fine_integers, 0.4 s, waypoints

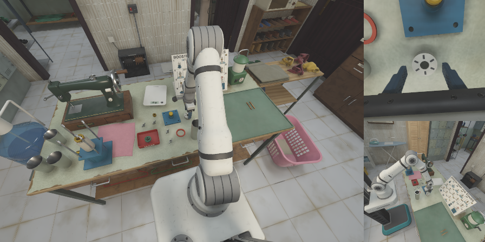R 566 -92 49, 0 0 -100, 100 -4 0, 66. Base. Camera -7 129 801, 56 -17 -81, -30 -96 0
56602,-9250,4909,22663,21741,18,6628,0,0,0

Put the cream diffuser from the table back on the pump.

56731,-9269,1650,22670,21737,7,6628,10,2,0
